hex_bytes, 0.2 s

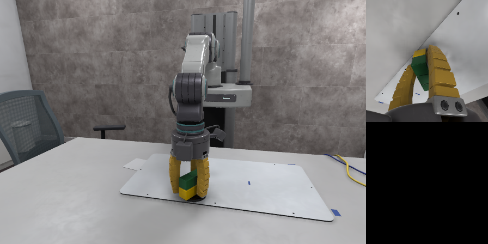R 15 294 472, 0 100 0, -70 0 71, 46. Camera 313, 0 26 97, 100 1 0

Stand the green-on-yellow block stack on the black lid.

8008008008008008007F6
